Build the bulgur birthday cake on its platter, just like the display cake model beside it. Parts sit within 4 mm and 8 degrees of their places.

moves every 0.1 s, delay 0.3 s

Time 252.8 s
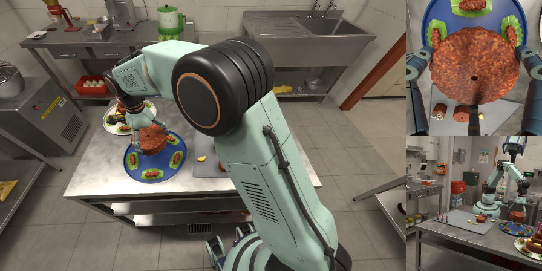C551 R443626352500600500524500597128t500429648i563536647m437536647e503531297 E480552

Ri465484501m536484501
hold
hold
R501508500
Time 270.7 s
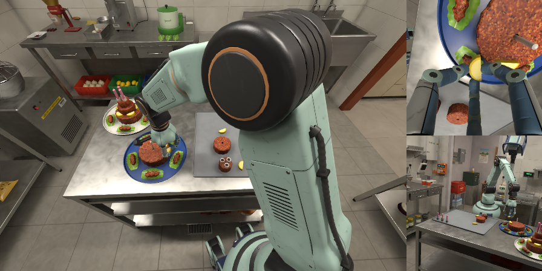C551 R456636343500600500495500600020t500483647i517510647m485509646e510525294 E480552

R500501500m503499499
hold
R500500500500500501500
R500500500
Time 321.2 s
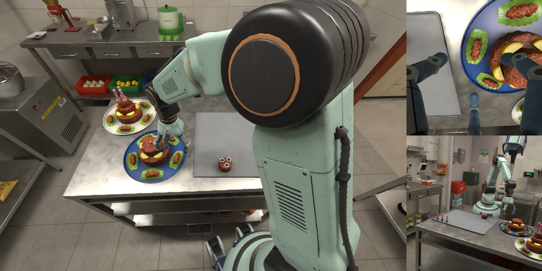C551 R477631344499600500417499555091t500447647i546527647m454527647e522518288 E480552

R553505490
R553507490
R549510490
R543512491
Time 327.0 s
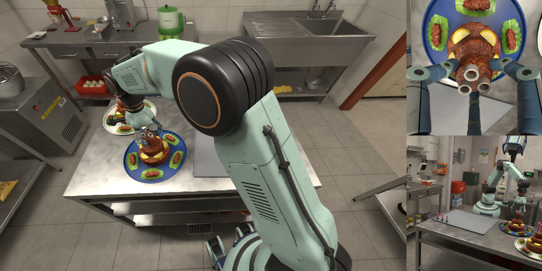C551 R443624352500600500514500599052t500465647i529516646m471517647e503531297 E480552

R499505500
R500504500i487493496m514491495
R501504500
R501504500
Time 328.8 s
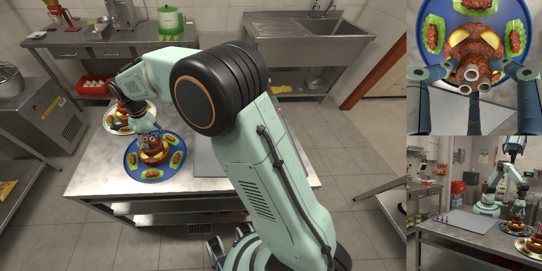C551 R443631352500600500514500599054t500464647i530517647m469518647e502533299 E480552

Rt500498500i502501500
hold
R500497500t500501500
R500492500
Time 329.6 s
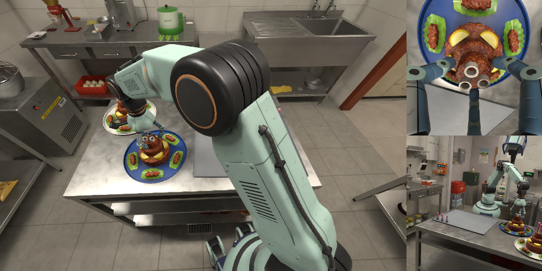C551 R442625352500600500514500599064t500460647i535520647m466520647e503532298 E480552

hold
hold
hold
R509496504500499500500t500512500i489494500m511494500
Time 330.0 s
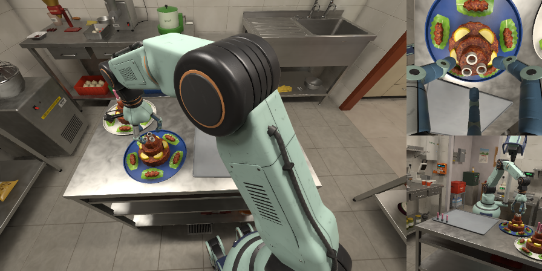C551 R442620352500600500514500599064t500460647i535520647m466520647e504530297 E480552

R519492508
R531493514t500512500i489494500m511494500
R541498519t500512500i489494500m511493500
R548502522500499500500t500503499i496498499m504497498
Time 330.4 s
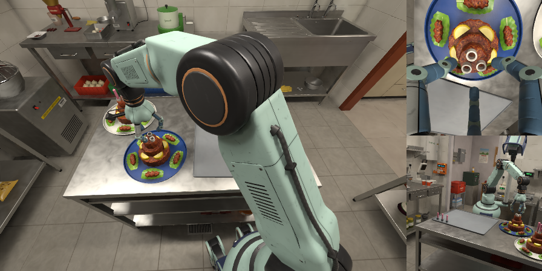C551 R446618354500600500513500599048t500468647i528516647m472516647e506529296 E480552

R550503522t500505498i494496497m507496497
R550503522t500501499i498499499m502499499
R550504522t500505499i495497499m505497499
R549505522500499499500t500504499i496498499m504498499
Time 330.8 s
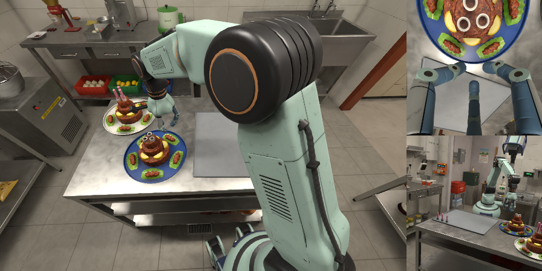C551 R466618362499600500512500599029t500477646i520511646m481511646e516525297 E480552

R548506522m504498499
R549507523t500498501i501501501m499501501
R549507523t500501500i498499500m502499500
R549507522500499500500t500498501i502501501m498501501
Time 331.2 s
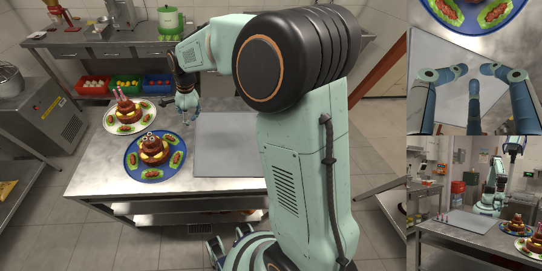C551 R488620372500600500511500599019t500481645i515509644m485508645e523524300 E480552

R548507522t500502500i497498499m503498499
R549507523501499499500t500499501i501500501m499500501
R549506524t500502499i497498499m503498499
R549506524500499499500t500498501i503502502m497502502
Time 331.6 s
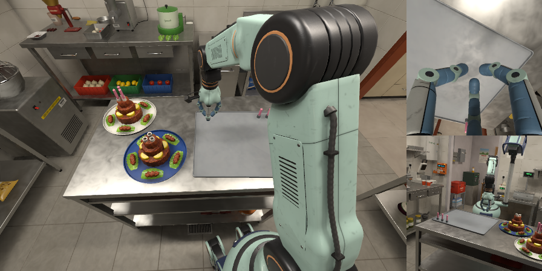C551 R509623381499600499510501599020t500480645i515509645m485509645e530525305 E480552

R548507524t500500501i502501501
R549508524
R548508523501499500500
R549509523
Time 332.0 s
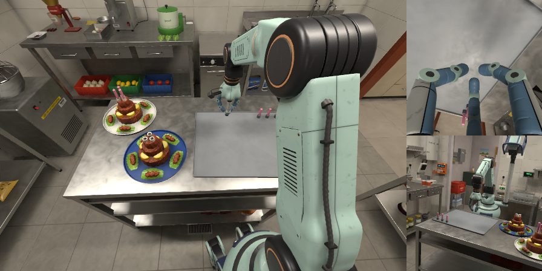C551 R533627393500600499509501600022t500480646i516509646m484509646e537530312 E480552

R549510522
R550509522500499499500
R549508521
R545509518
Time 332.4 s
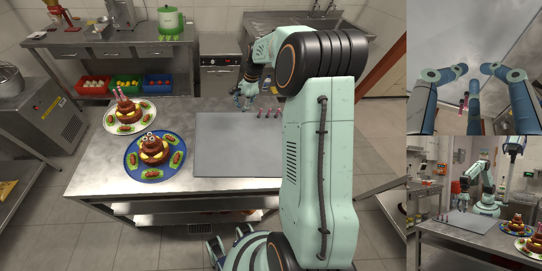C551 R552630401499600500508500600022t500481647i517509646m483510647e546537320 E480552

R537510516
R527511512501499499500
R517510508
R508506504
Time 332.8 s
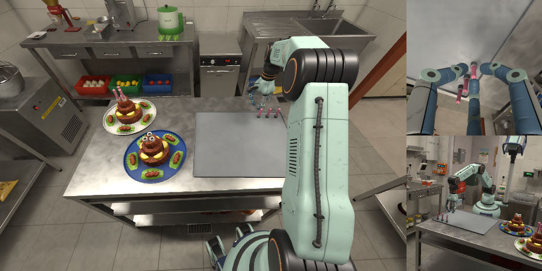C551 R573634410500600499507501600022t500481647i517509646m483510647e556547327 E480552

hold
R500500500
hold
R500501500
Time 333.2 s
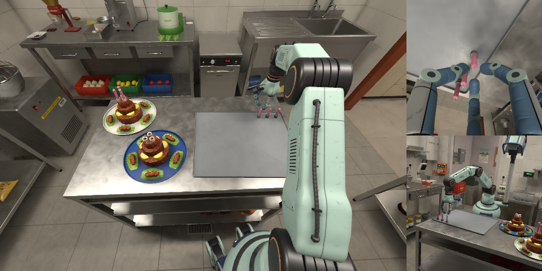C551 R576637411500600500506500600022t500481647i517509646m483510647e558551329 E480552

R499506499
R498512498
R499514499
R500513500
R500509500
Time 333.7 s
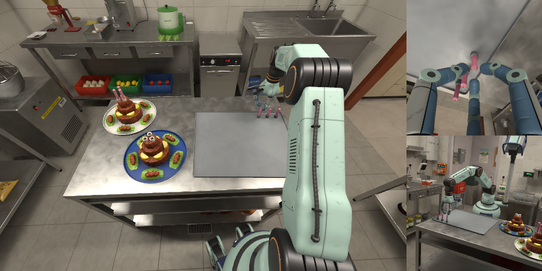C551 R576639411500600500506500600022t500481647i517509646m483510647e558551329 E480552

R499505500
R499503500
hold
hold
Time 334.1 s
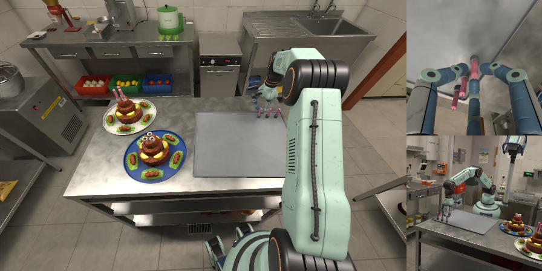C551 R576644411500600500506500600022t500481647i517509646m483510647e558552330 E480552

hold
Rt500505500i496498501m505497500
hold
Rt500505500i496498500
Rt500505500i495497500m505497500
Rt500505500i495497500m505497500
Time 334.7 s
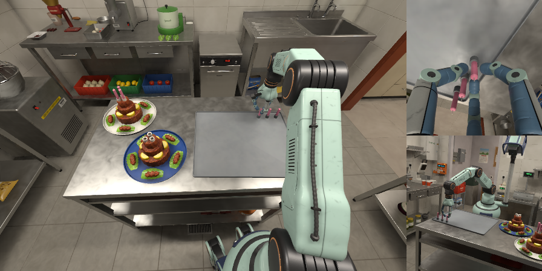C551 R576644411500600500506500600017t500484647i515508647m486508647e558553330 E480552

Rt500505500i495497500m505497500
Rt500502499i497498498m504498498
Rt500504497i493496495m507496495
hold
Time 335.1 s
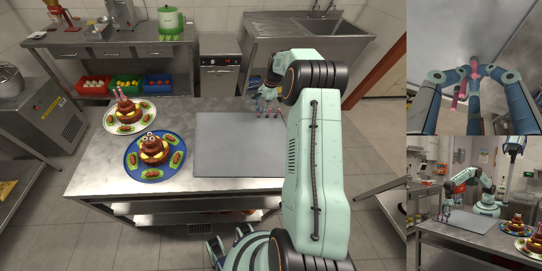C551 R576644411500600500506500600009t500488647i511506648m489506648e558553330 E480552

Ri494497496
R500495500m506497497
R500485499
R493478496
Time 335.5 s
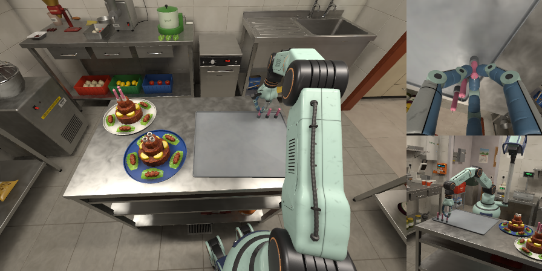C551 R576644411500600500506500600008t500488646i511506647m490506647e558553330 E480552

R480476492
R467479487
R457483483
R453486481
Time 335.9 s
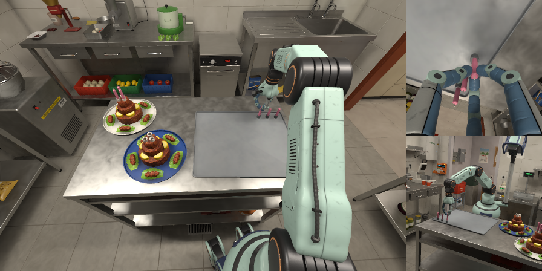C551 R572636409500600500506500600008t500488646i511506646m490506647e555547327 E480552

R452487480
R452487480
R452487480
R453487479
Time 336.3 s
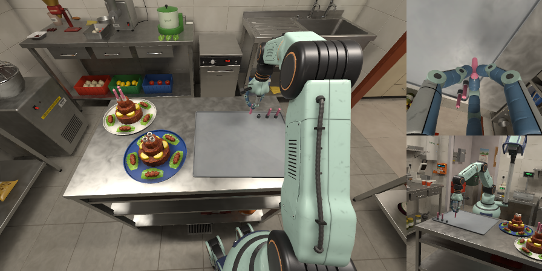C551 R555630402501600501506499600008t500488646i511506646m490506647e546537319 E480552

R453488479
R453489479
R453489479
R453489479
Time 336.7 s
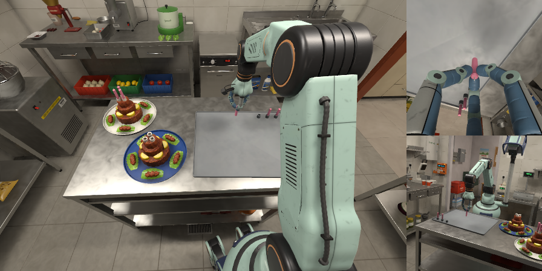C551 R534624394501600501506499600008t500488646i511506646m490506647e538529311 E480552

R454490479
R452489479
R452489481
R452489481
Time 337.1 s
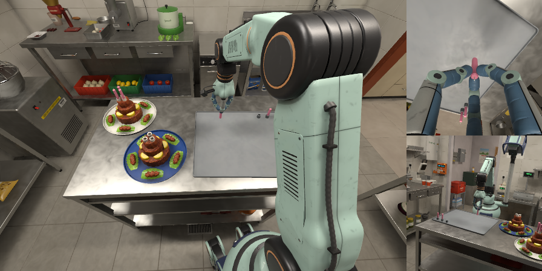C551 R511619383501600501506499600008t500488646i511506646m490506647e531525304 E480552

R451490480
R451490479
R451490480
R453490481
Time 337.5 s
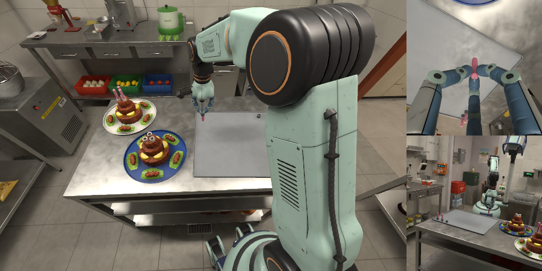C551 R492615376501600500506500600008t500488646i511506646m490506647e524524300 E480552

R452490480
R452490480
R452491481
R455494482
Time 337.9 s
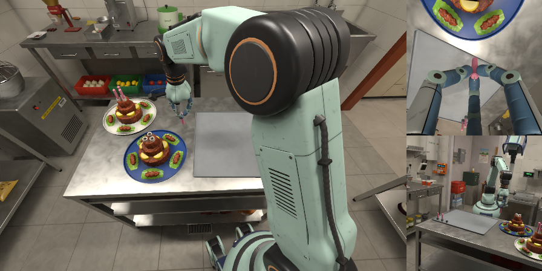C551 R468610367501600500506500600008t500488646i511506646m490506647e517525298 E480552

R461497484
R470501487
R479504490i495497498m505496497
R487504494
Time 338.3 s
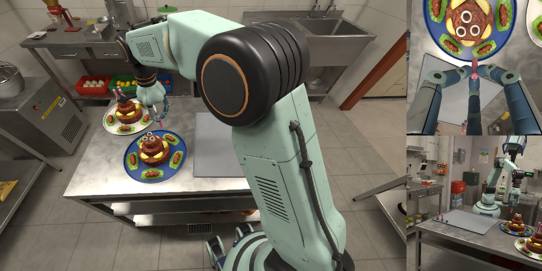C551 R449607359501600500506500600008t500488646i511506646m490506647e508529297 E480552

R495503498
R499501500500500501500
hold
R501500500
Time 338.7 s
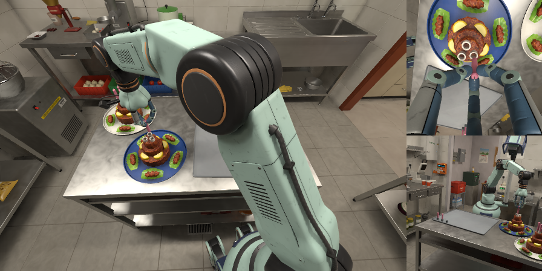C551 R442608356501600500506500600008t500488646i511506647m490505647e504530297 E480552

R501502499
R500503498
R500504498
R500504500
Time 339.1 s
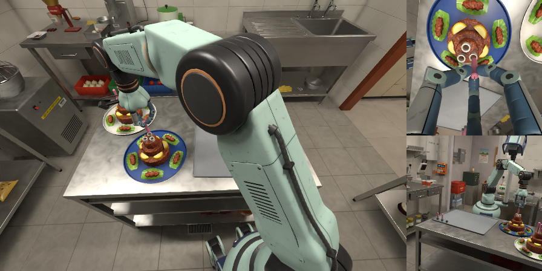C551 R442609356500600500506500600008t500488646i511506647m490505647e505530297 E480552

R500505500
R500505500
R500505499
R500504499
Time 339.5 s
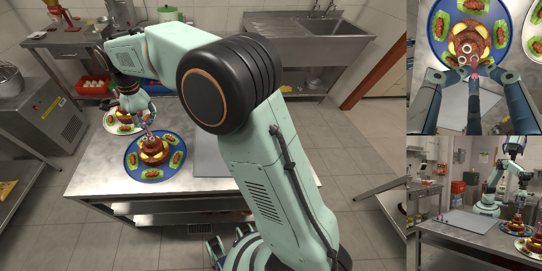C551 R442610356500600500506500600008t500488646i511506647m490505647e505530297 E480552

R500504500
R500505500i495496497m506498497
R500504500
hold
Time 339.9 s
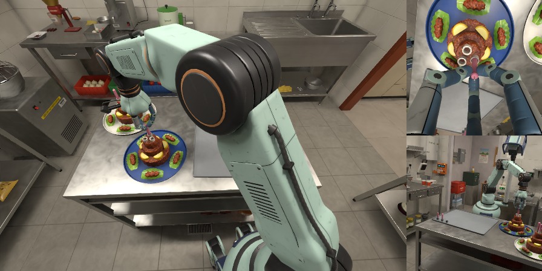C551 R442612355500600500506500600008t500488646i511506647m490505647e504530297 E480552

hold
Ri496497498m504498498
Rt500501499i499499499m501499499
Rt500499500i501501500m499501500
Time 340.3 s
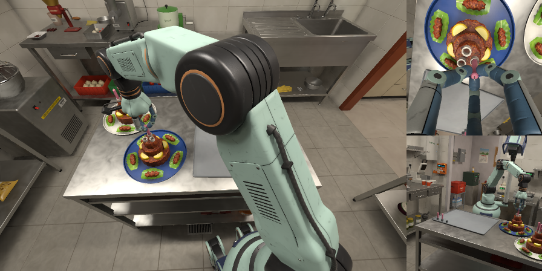C551 R442614355500600500506500600008t500488646i511506647m490506647e504531297 E480552

Rt500497500i503502500m497502500
Rt500497500
Rm498501500
R500498500m498501500
R501489500
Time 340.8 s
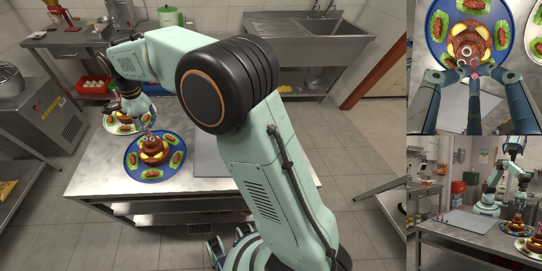C551 R442614355500600500506500600013t500485646i514507647m488507647e504531297 E480552

R504481501
R518483506i499500500
R533491511
R543499517
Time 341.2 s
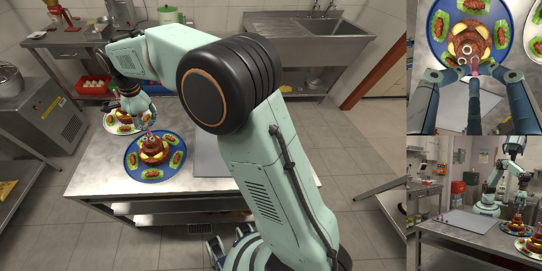C551 R443609355500600500506500600016t500484646i515508647m486508647e505529297 E480552

R546503520
R547506520
R548507519
R548508519
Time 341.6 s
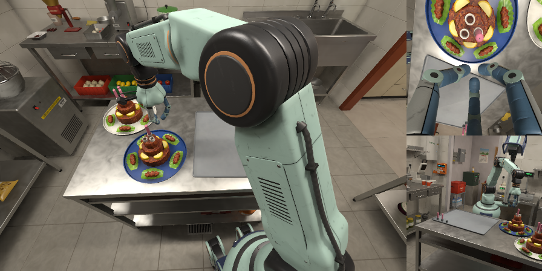C551 R460608362499600500506500600016t500484646i514508647m486508647e514525296 E480552

R548509519
R548509520
R548509519
R548509518
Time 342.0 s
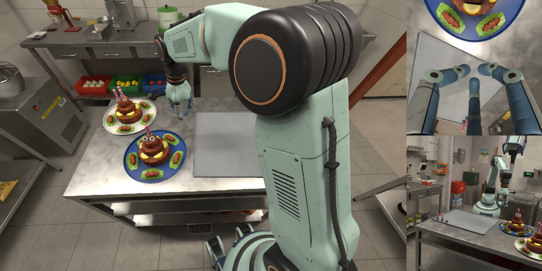C551 R481611370499600500506500600016t500484646i514508647m486508647e522523297 E480552

R549509518
R549509519
R548509520
R546510520
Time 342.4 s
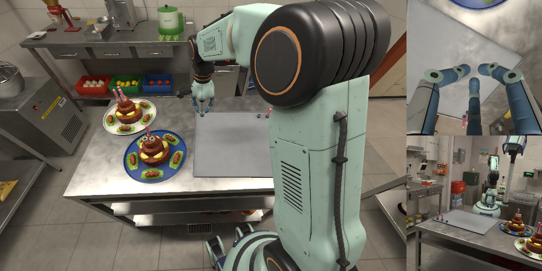C551 R505616379499600500506500600016t500484646i514508647m486508647e529523300 E480552

R547512519
R546512518
R547511519
R549510519
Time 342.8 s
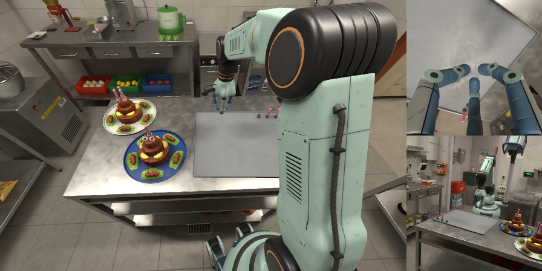C551 R523620386499600500506500600016t500484646i514508647m486508647e535525306 E480552

R550511518
R549511518
R549510519
R548509520
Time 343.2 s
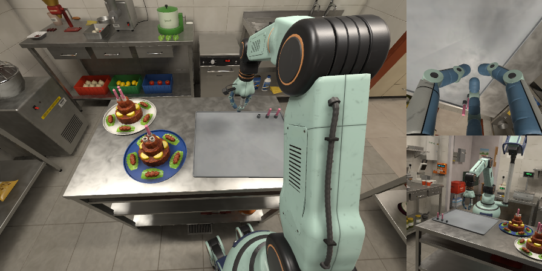C551 R545625394499600500506500600016t500484646i514508647m486508647e543530313 E480552

R548509520
R546510518
R545511517
R541512515
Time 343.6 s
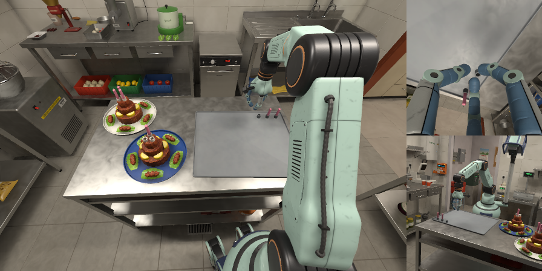C551 R566629402499600500506500600016t500484646i514508647m486508647e552539321 E480552

R534512513
R525511511
R516510508
R508506504
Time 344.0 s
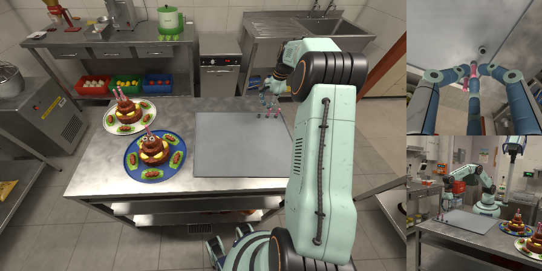C551 R585634409499600500506500600016t500484646i514508647m486508647e561549327 E480552

hold
R500500500
hold
R500501500t500496500i503502500m497501500
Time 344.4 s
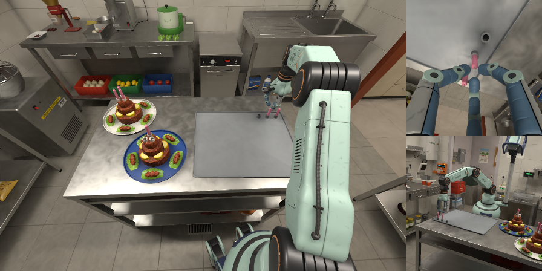C551 R588636411500600500506500600016t500484646i514508647m486508647e564553329 E480552

R499507500
R498513500
R498515500m499501500
R499513500
R499510500
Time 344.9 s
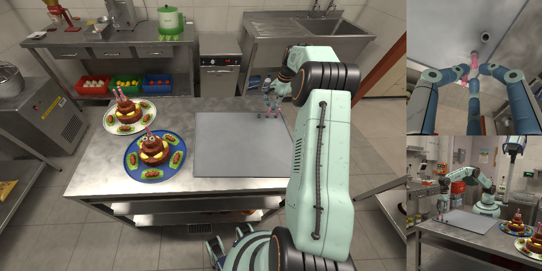C551 R588638410500600500506500600021t500481646i516509647m484509647e564554330 E480552

R499507500
hold
hold
hold
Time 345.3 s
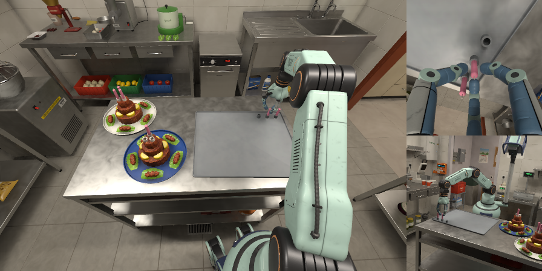C551 R588644411500600500506500600023t500481646i517509647m483510647e564555331 E480552

Rt500505500i495497500m504497500
hold
Rm504497500
Rt500505500i495497500m505497500
Ri495497500m505498500
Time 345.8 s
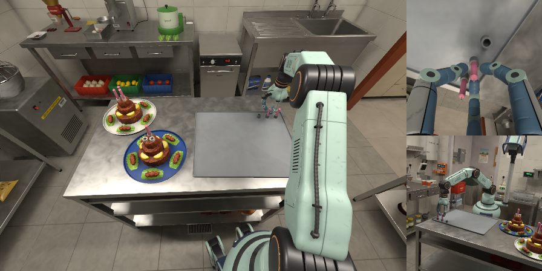C551 R588644410500600500506500600016t500484646i514508647m486508647e564555331 E480552

Rt500505500i495497500m505498500
Rt500502499i497498498m503498498
Rt500504497i493496495m506496495
hold
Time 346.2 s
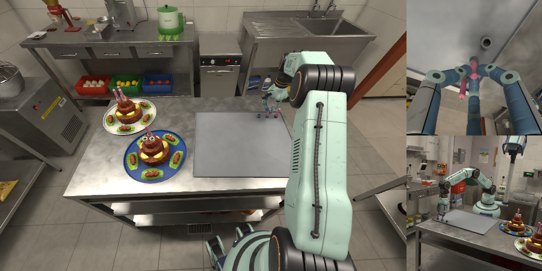C551 R588644411500600500506500600009t500487647i510506648m489506648e564555331 E480552

Rm506497497
Ri495497497
hold
R501495500
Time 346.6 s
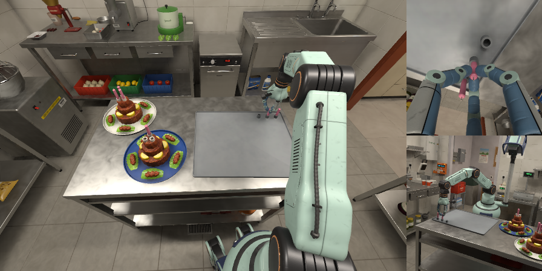C551 R588644410500600500506500600008t500487646i509505646m489506646e564555331 E480552

R501485500
R493478495500501500500
R480477486500502500500
R467479478500503500500
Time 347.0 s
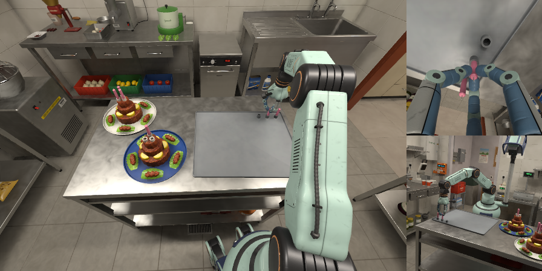C551 R588641410500600500506500600008t500487646i510505647m489506647e564554330 E480552

R459482474500504500500
R455485473499504500500
R453485473499504500500
R453485474499504500500
